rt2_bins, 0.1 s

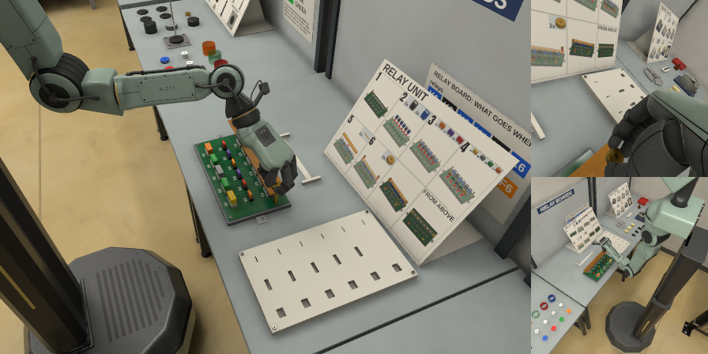R 533 -265 90, 1 0 -100, 34 -94 0, 17, tips 19 38 148, 31 74 149, 8 74 149, -14 51 67. Base. Camera 227 -876 784, 30 64 -71, 91 -42 -1

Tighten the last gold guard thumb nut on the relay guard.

0 128 128 128 128 127 101 249 128 128 128 128 128 128 128 128 128 128 128 128 128 128 128
